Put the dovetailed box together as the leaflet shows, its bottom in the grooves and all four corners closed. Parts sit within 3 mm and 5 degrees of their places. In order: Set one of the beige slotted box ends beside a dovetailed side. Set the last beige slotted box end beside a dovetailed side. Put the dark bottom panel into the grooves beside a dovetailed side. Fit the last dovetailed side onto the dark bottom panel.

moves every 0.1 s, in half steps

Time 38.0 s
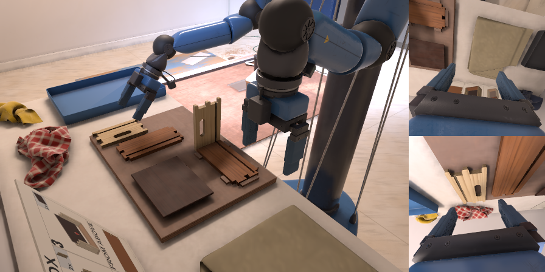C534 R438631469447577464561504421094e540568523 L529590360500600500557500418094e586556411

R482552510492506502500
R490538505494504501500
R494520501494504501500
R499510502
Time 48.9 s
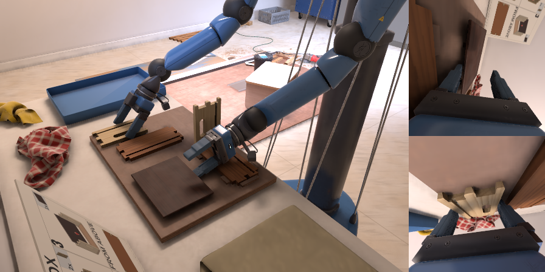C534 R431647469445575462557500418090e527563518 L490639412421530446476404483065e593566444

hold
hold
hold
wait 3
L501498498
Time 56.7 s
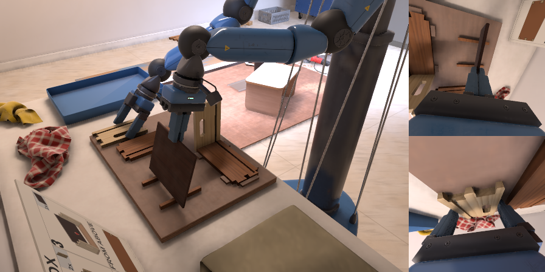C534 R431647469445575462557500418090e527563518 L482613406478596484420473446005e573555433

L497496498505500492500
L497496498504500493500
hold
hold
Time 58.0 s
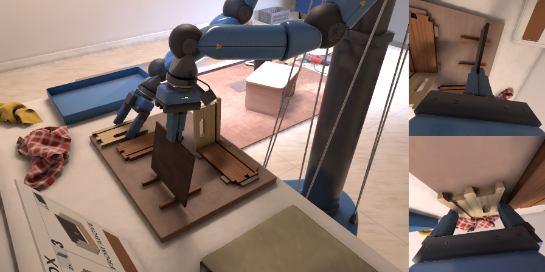C534 R431647469445575462557500418090e527563518 L481613406483598487419479445005e569552431

hold
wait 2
L500500500500500500514
L500500500501500498505
hold
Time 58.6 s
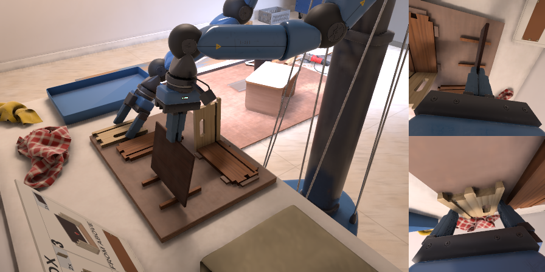C534 R431647469445575462557500418090e527563518 L481613406484598488419480445012e568552431

hold
hold
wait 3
L500500500
L500504500
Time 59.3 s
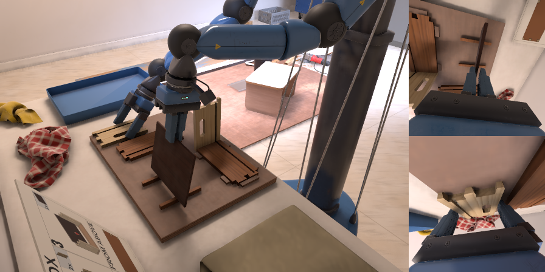C534 R431647469445575462557500418090e527563518 L481613406484598488419480445010e568552431

L498506499
L497508501
L497510501
L498510499
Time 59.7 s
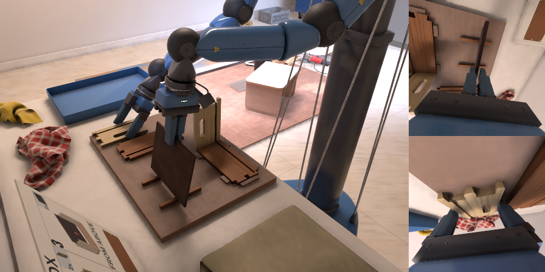C534 R431647469445575462557500418090e527563518 L481615406484598488419480445010e568551431

L501506498
L501504498
hold
hold
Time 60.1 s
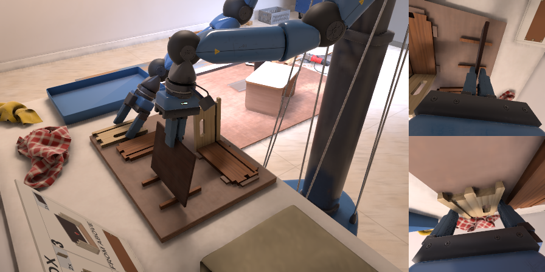C534 R431647469445575462557500418090e527563518 L481616406484598488419480445010e568551431

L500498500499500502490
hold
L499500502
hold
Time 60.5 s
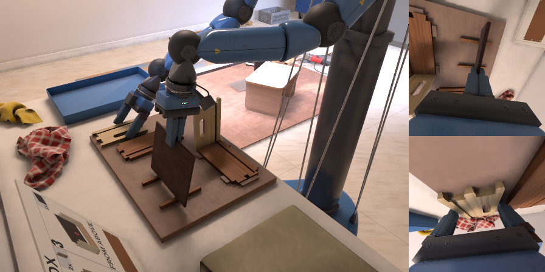C534 R431647469445575462557500418090e527563518 L481616406483598487419479445005e568552431

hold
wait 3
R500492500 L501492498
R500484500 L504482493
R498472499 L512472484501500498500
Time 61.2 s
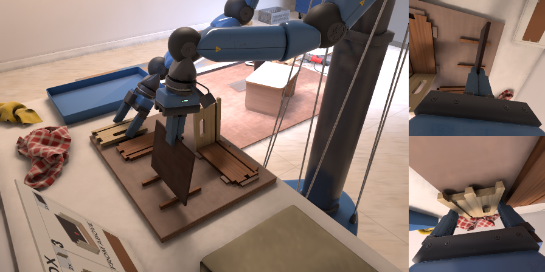C534 R431645469446575462557500418090e528564519 L481613405484598487419479445005e568552431

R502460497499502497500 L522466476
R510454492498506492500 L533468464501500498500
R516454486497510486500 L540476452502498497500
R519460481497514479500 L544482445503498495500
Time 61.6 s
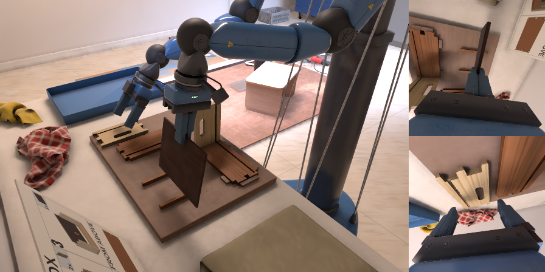C534 R434635467450578464552494415087e533565520 L489607396486598489419482444005e572554428

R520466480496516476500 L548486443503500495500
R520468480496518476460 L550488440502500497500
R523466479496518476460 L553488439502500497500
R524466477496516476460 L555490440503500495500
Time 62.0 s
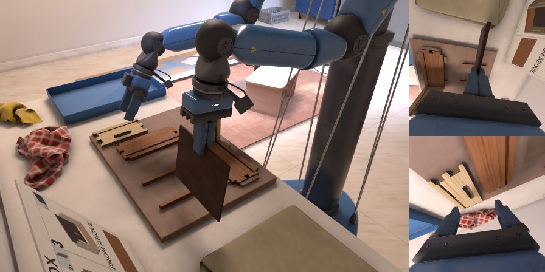C534 R438628462460586467538483409080e533565518 L500605382489599491418486444005e578556423

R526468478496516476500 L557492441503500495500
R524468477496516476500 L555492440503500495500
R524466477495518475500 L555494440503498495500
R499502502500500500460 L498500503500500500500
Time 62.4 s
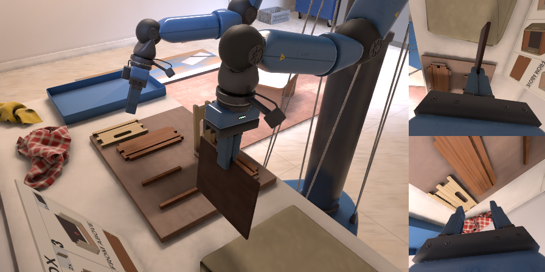C534 R443621457470590469524475406051e530564515 L511603370492599494418490443005e582557417

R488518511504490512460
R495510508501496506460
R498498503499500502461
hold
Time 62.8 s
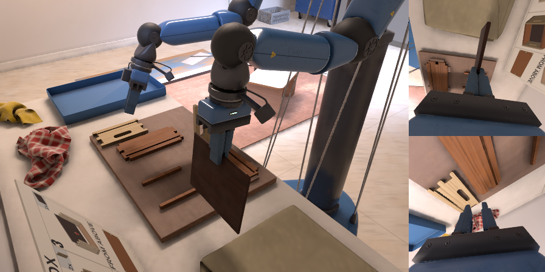C534 R442624459467589469528478407017e531564516 L507604375491599493418489444005e581557419

hold
hold
R499504502501498503540 L503498495
R495508504500496504540 L507498493
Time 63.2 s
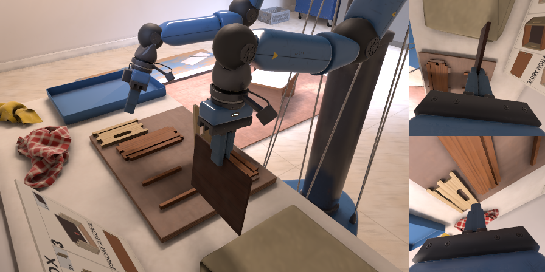C534 R442624459466589469529478407000e531564516 L508604373491599493418489444005e581557419

R493512507500494507540 L516496486
R489516510501492513540 L523496479501500498500
R487522513502490515540 L529496473
R484522514503490518540 L531494470501500498500
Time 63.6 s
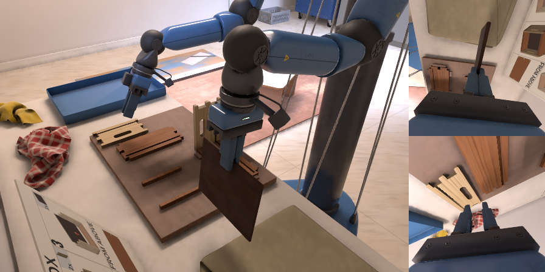C534 R439629462460585467537483409033e532565517 L513603368492599494418490444005e583557417

R484524514503490518540 L529494469502500497500
R484526514501490517540 L529492466
R484526514500488519539 L530494467501498498500
R484526514501488520500 L531496470
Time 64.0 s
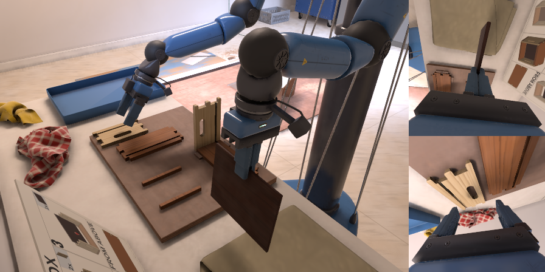C534 R435634464451579464547490413091e533565519 L520602361493600495418492443005e585557414

R484526514503490518500 L529494473499500497500
R485522512503490518500 L525494476
R486520510501490517500 L516494482501500498500
R488520511500492514500 L509496489
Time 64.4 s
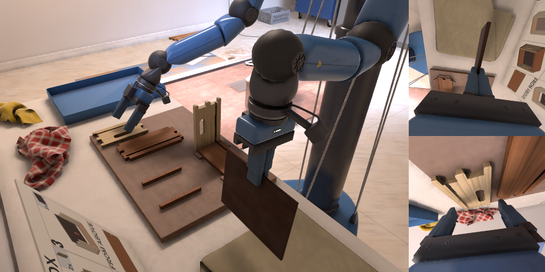C534 R432640467444573461555498416094e532565519 L525601356495600496418493443005e586557412

R490514508501494510500
R494510506501496506500
hold
hold
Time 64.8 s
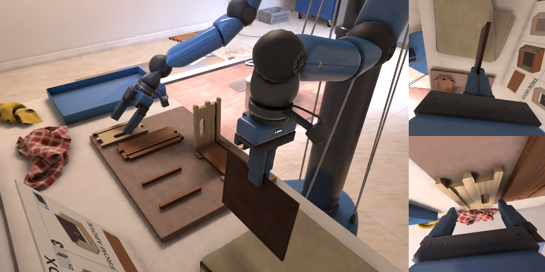C534 R430642468442571460557500418094e531564519 L525601356495600496418493443005e586557411

hold
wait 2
R500500500
R498502499
R495506497
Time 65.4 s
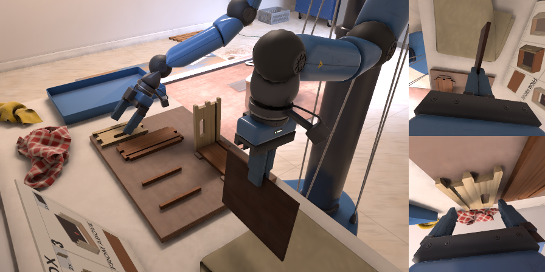C534 R430642468442571460557500418094e530564519 L525601356495600496418493443005e586557411

R495508497
R495508497
R497508498
R497508498
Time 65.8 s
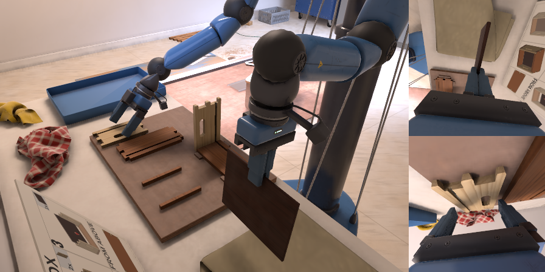C534 R429644467442571460557500418094e527563518 L525601356495600496418493443005e586557411

R497508498499500502500
R498510499
R501512498
R498508499
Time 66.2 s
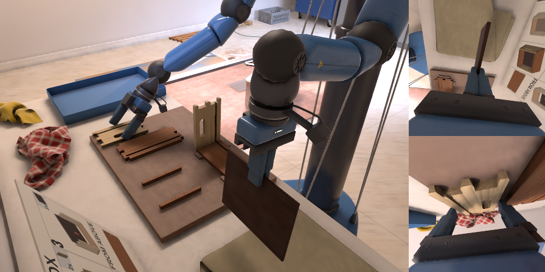C534 R429646466441570460557500418094e525562517 L525601356495600496418493443005e586557411

R500506500
R500506500
hold
hold
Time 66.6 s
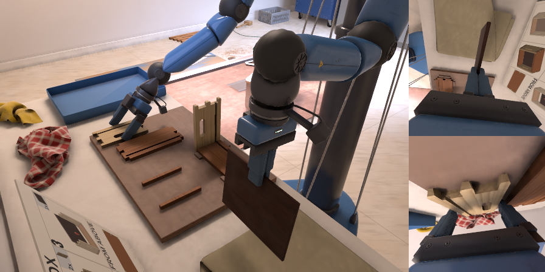C534 R428647466441570459557500418094e524561516 L525601356495600496418493443005e586557411

hold
R500504500501500498460
R500504500501500498460
R500504500500500500460
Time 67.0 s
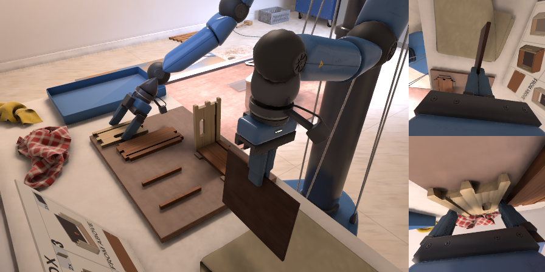C534 R428647466442570460557500418094e524561516 L525601356495600496418493443005e586557411

hold
R500504500500500500460
R500504500500500500490
R500504500500500500490
R500504500500500500490
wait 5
R500502500
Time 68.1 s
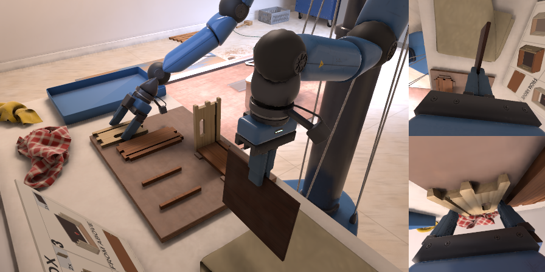C534 R428647466441570459557500418090e524561516 L525601356495600496418493443005e586557411

R500498500
R500494500 L500498500
R500490500
R503488499
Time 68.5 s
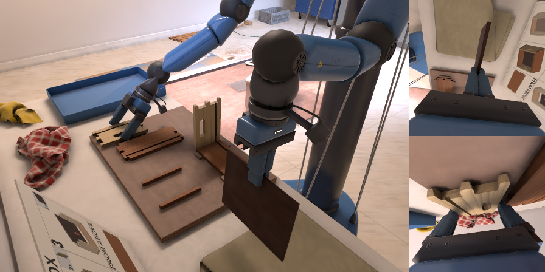C534 R428646466441570460557500418090e525562517 L525601356495600496418493443005e586557411

R504488500
R500488500
R499492502
R499496502
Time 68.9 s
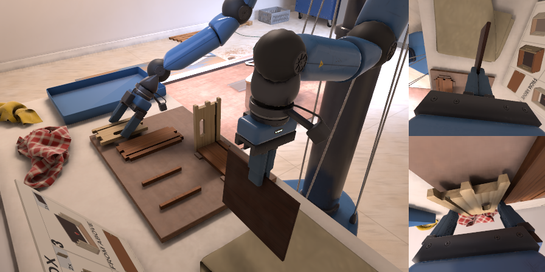C534 R429644466441570459557500418090e526563517 L525601356495600496418493443005e586557411

R500498500
hold
hold
hold
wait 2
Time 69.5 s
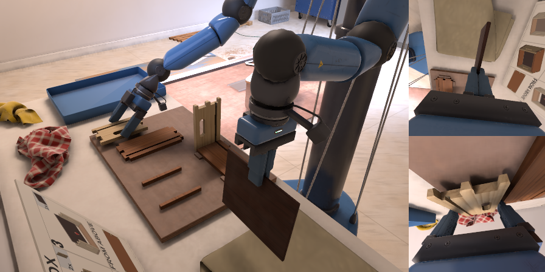C534 R428644466441570459557500418090e527563517 L525601356495600496418493443005e586557411

R500492500499502497500
R500484500500504496500
R504478498500506493500
R508472495498508489500
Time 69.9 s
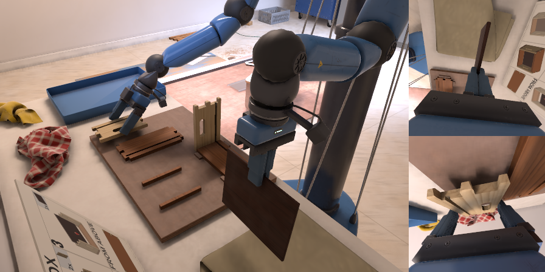C534 R429641466443573461554497416090e528563518 L525601356495600496418493443005e586557411

R512466489496512483500
R516466482495514478500
R519468481496516476500
R519472481495518478500
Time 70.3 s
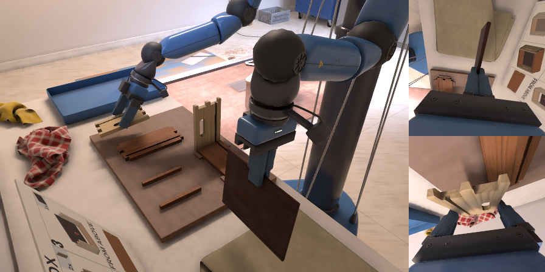C534 R433633462452580465542486410090e530564517 L525601356495600496418493443005e586557411

R521472478495516478500
R521472475496516476500
R520474477496516476500
R520474480495516478500
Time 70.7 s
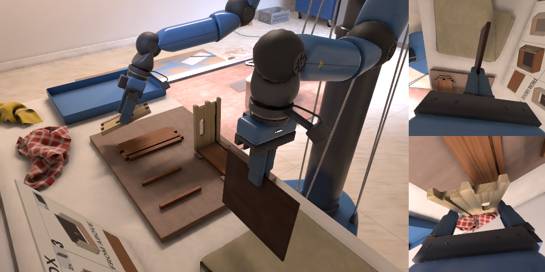C534 R437628457462587468527477406090e529563514 L525601356495600496418493443005e586557411

R521474478495516478500
R522474476496516476500
R526474474496516476500
R531476470495516475500
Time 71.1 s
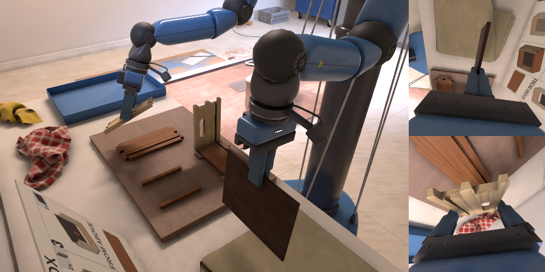C534 R443622452474592469510471405090e526561511 L525601356495600496418493443005e586557411

R535478463493516477500
R538480460495516478500
R542482456496516476500
R546482454496516476500
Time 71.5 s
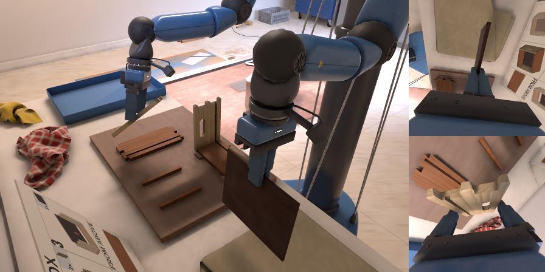C534 R451618442487594468492467406090e525559507 L525601356495600496418493443005e586557411

R546482451495516478500
R546482451495516478500
R547484452496516476500
R546482454496516476500
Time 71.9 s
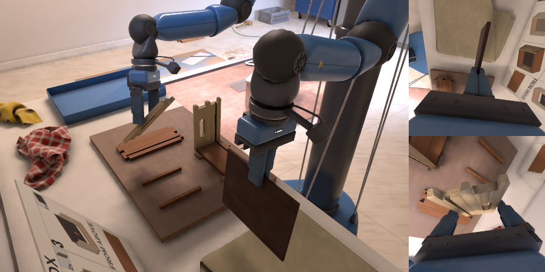C534 R462615431499594466474467409090e524557502 L525601356495600496418493443005e586557411

R548482455493516477500
R548484455493516477500
R550484456496516476500
R552486460496516476500
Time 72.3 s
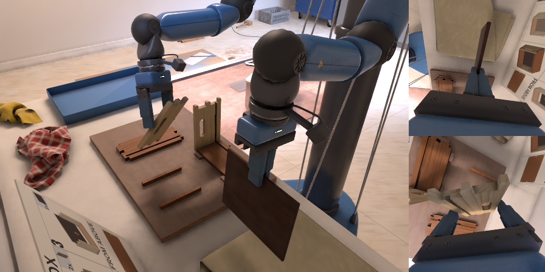C534 R473611421512592462457471415090e524556498 L525601356495600496418493443005e586557411

R554490463495516478500
R558496468495516478500
R563500476495516478500
R568504482495516478500
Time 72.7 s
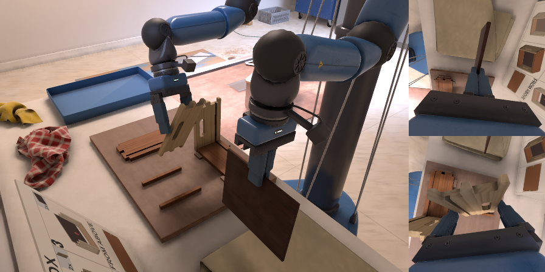C534 R486611414522588457442477422090e527557497 L525601356495600496418493443005e586557411

R569506485495516478500
R568506486493516477500
R569506485493516477500
R571508486496516476500
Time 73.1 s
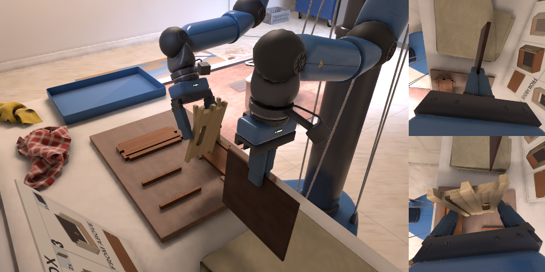C534 R502613411531581451429485431090e534561501 L525601356495600496418493443005e586557411

R571512486497514479500
R568512486496514481500
R564516493496512481500
R561524501496510483500
